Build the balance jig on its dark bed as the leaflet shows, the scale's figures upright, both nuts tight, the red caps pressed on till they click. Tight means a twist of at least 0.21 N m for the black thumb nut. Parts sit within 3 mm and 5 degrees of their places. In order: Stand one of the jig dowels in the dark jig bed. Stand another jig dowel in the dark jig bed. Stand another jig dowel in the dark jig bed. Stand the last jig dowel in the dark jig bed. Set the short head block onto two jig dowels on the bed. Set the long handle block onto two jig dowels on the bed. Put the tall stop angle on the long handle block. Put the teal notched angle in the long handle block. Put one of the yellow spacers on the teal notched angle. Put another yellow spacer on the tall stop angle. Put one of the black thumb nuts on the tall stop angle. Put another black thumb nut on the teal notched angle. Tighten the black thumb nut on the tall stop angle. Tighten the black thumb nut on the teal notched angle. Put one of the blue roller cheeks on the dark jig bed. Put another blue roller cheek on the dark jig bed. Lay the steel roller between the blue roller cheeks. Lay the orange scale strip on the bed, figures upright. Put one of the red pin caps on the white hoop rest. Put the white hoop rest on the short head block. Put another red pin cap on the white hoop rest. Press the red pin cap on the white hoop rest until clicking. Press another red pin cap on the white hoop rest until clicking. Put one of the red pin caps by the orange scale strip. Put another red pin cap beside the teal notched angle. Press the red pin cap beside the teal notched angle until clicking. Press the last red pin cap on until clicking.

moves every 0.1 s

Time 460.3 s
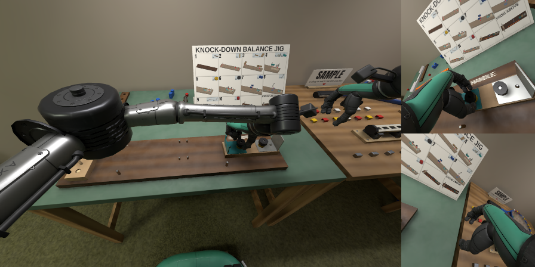C545 R606575341501600500511500599046t515516624i524578626m507577625r490540566l479539559e627534236 L534594329500600500534500406031t515477624i524430625m507430625r490460566l479461560e457540292 E495538

Li500504500m500504500r500499500
Lt500496500i500501500m500501500
Lt501488498i499503499m500503499r500500498l500500498
Lt500495500i500502500m500502500r499500500l500501500
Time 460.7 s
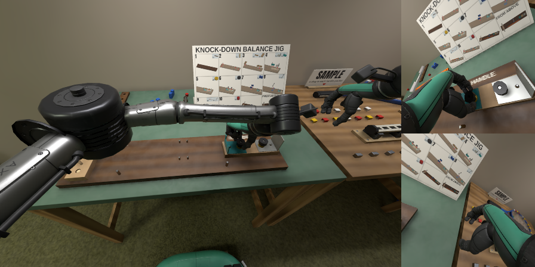C545 R606575341501600500511500599046t515516624i524578626m507577625r490540566l479539559e627534236 L534594329500600500533500406025t515474624i523434625m507434625r490460565l479461559e457540292 E495538

Lt500496499m500501500r499500500
Lt501491498i500505499m499505499r500500498l500500499
Lt501483495i499508498m499508497l501500497
L500500500500502500500t501482495m499509497r500500497
L500500500500511500500t501482495i499509498m500509497r500500497l501499497
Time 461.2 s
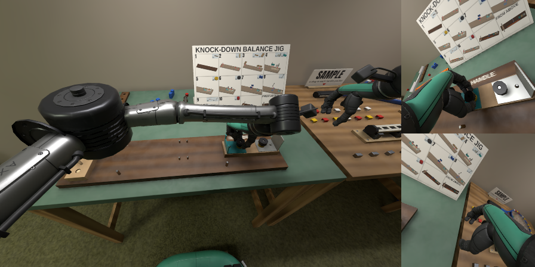C545 R606575341501600500511500599046t515516624i524578626m507577625r490540566l479539559e627534236 L534594329500600500533500406022t515473624i524436625m506435625r490460564l479461558e457540292 E495538

L499499500500521500500r500500497
L500499500500528500500t501483495i499508498r500500497l501499498e473505503
L500500500500532500500t501485496i499507498m500508497r500500497l500500498e470510502
L500500499500534500500t500487496i499506498m500506497l500500498e469507501
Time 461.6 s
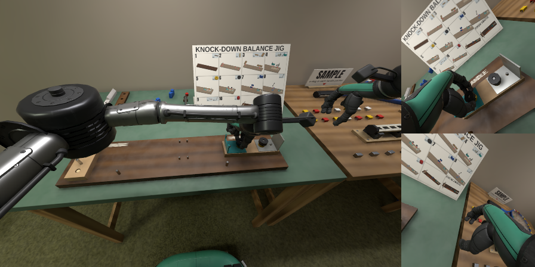C546 R606575341501600500511500599046t515516624i524578626m507577625r490540566l479539559e628534236 L534594329500600500496500400022t515473624i524436625m506435625r490460560l479460554e447542293 E495538

L500500499500535500500t500488497i499505498m500506498r500499497l500500498e471502500
L500500500500535500500t500490498i499504499m500505499l500499498e473501499
L500499500500535499500e476501498
L500499499499534499500t500488497i499505499m500505498r500499499
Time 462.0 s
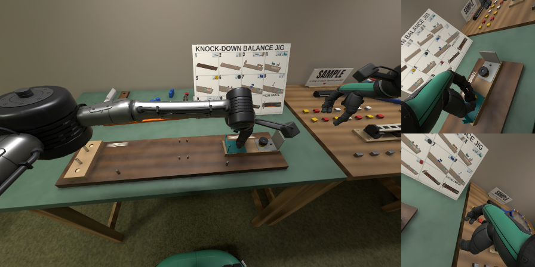C546 R606575341501600500511500599046t515516624i524578626m507577625r490540566l479539559e628534236 L534593328499600501447500415023t516473624i524436625m506435625r490459557l478459552e436542292 E495538

L500500499499534499500t500489498i499505499l500499499
L500500500500534500500t500491498i499504499r500499499
L500499500500535500500t500492498m500504499r499499499
L500500500500535500500i500503499
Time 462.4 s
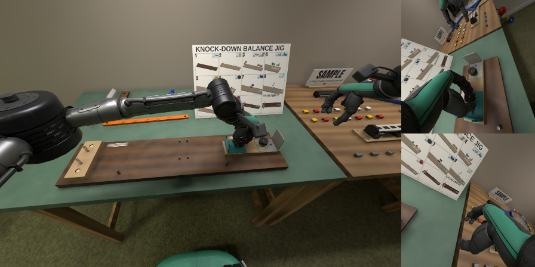C546 R606575341501600500511500599046t515516624i524578626m507577625r490540566l479539559e628534236 L534593328499600500413500451023t516474624i523436625m507435625r490458556l478458551e432544292 E495538

L500500500500535499500t499493498m500503499r500499500
L500500499500535500500i500502499r500499500
L500500499500535500500t499492498e516504501
L500500499500535500500t500490498i499504499m500504498e521501502
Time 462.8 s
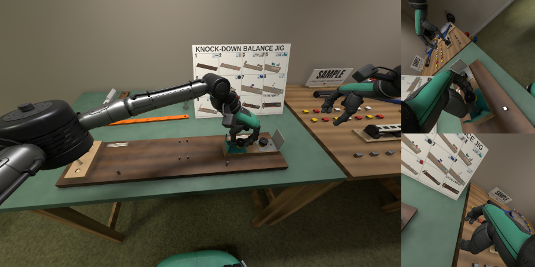C546 R606575341501600500511500599046t515516624i524578626m507577625r490540566l479539559e628534236 L534594328500600500400500499023t515474624i524436625m507435625r490457556l478458551e436548292 E495538

L500499500500535500500t500488497i499505499m499505498e526502502
L500500499500535500500t501486497m499506498e532500501
L500500499500534500500e535490500
L500499500500530500500m500506498e534486499
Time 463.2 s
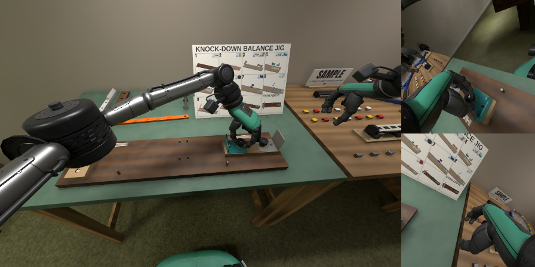C546 R606575341501600500511500599046t515516624i524578626m507577625r490540566l479539559e628534235 L534594328500600500412501548022t516473624i523436625m506435625r490457556l478458551e448547292 E495538

L500499500501524500500t500488497e530491498
L500499500501514501500t499489497m500505498
Lt499491498i499504499
Lt498492498m500504499
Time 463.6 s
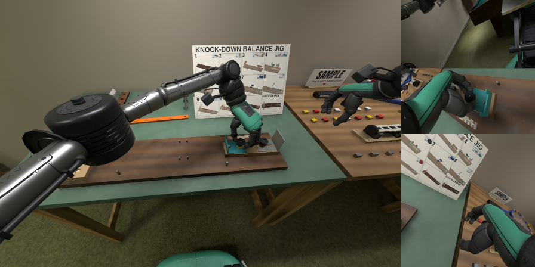C545 R606575341501600500511500599046t515516624i524578626m507577625r490540566l479539559e627534236 L534594328500600500425500566022t516473624i523436625m506435625r490457556l478458551e456545292 E495538

L500499499500500500500i500503499
Lt499495499i500502499m500503499
L500500500t500498500i500501500m500501500
Lt501500500i500499500m500499500
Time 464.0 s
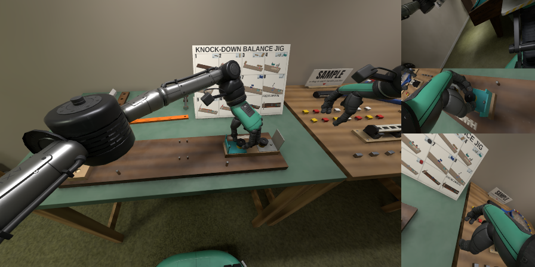C545 R606575341501600500511500599046t515516624i524578626m507577625r490540566l479539559e628534236 L534594328500600500425500566024t515474625i524436625m506435625r490457556l478458551e456545292 E495538

Lt500501500i500498500
Lt500502500i500498500m500498500
Lt500502500i500497500m500497500
Lt500505500i500494500m500494500r500501502l500501501
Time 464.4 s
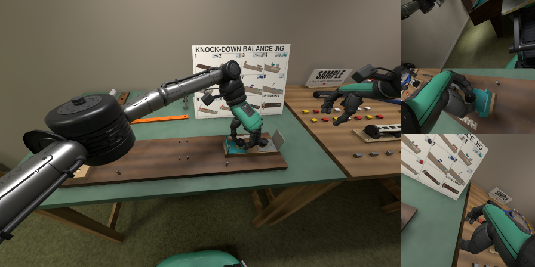C545 R606575341501600500511500599046t515516624i524578626m507577625r490540566l479539559e627534236 L534594328500600500425500566027t516476625i524434625m506434625r490457556l478458551e457545292 E495538

Lt500503500l501502503
Lr500502506l501502506
Lt499500500r500500504l500500504
L500499500500497500500r500501503l500500502
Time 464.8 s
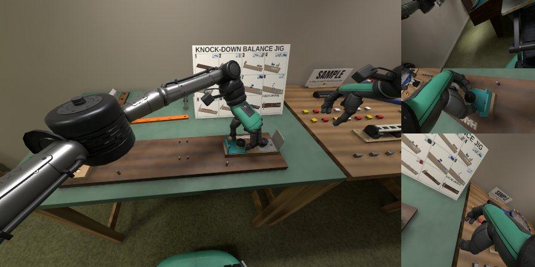C545 R606575341501600500511500599046t515516624i524578626m507577625r490540566l479539559e627534236 L534594328500600500425500566036t516479625i524428625m506428625r490459561l479460556e457545292 E495538

L500499500500487500500r500500502l500500502
L499500500500475500500r500500502
L499500500500465500500r500500502e458499503
L499500500500460500500r500500502l500500502e457492501
